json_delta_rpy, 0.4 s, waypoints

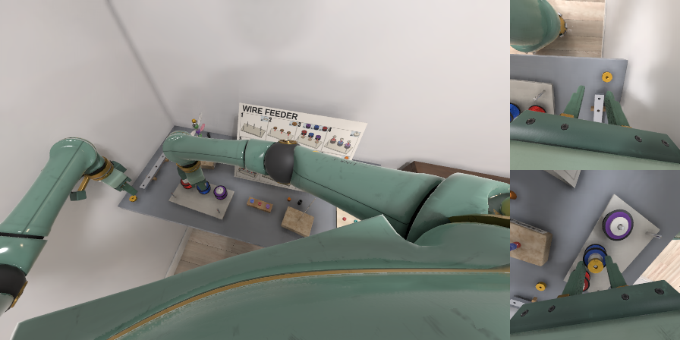R 450 100 73, 0 0 -100, -98 -19 0, 36. L 477 350 91, 0 0 -100, 64 77 0, 38. Base. Head -15 58. Camera 108 -18 640, 51 -14 -85, -26 -97 0

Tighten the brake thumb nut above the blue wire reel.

{"right": {"position": {"x": 0.2, "y": 1.0, "z": 0.0}, "rotation": {"roll": 0.0, "pitch": 0.1, "yaw": 28.1}}, "left": {"position": {"x": -0.1, "y": 0.1, "z": 0.1}}, "head": {"pan": 0.1, "tilt": 0.0}}
